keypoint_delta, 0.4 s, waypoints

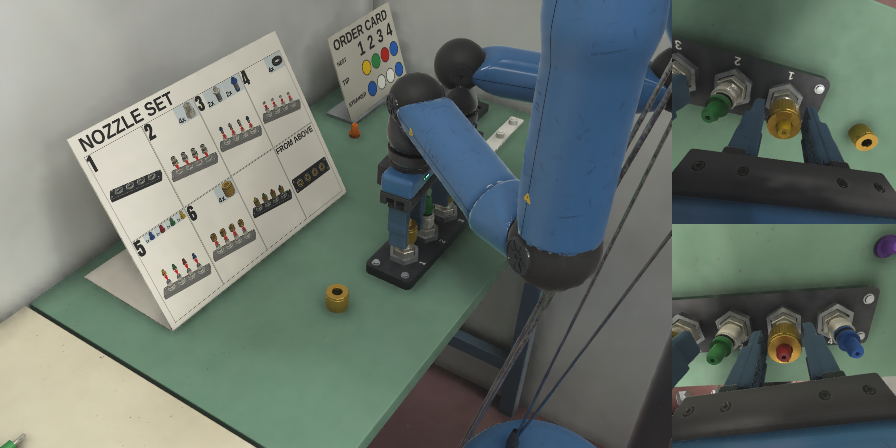R 184 746 1043, 0 100 0, 46 0 89, 42. L 111 746 936, 0 100 0, -50 0 -87, 42. Base. Camera 812, 0 62 79, 100 -1 0

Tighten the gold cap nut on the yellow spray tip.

R500500500508499516491499484 L500500500509500516491500484 B500500500
